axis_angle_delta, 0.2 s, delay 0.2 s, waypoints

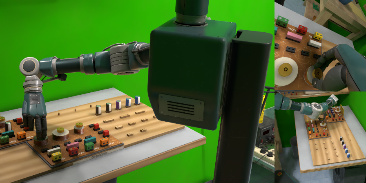R 561 -134 59, 0 0 -100, -59 81 0, 20, tips 15 27 125, 24 61 126, 7 63 125, -10 40 66, -21 39 60. Base. Camera -150 931 705, 31 -88 -36, -94 -35 4

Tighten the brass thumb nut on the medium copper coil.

position: 0.0 -0.1 0.0; rotation: 0.01 0.01 -1.00 7.6; gripper: 0.3; thumb: 0.2 1.9 -0.6; index: -0.2 -0.7 -0.3; middle: -0.1 -0.6 -0.3; ring: 0.0 0.0 -0.2; little: 0.0 0.0 -0.2
base: -0.1 0.0 0.0
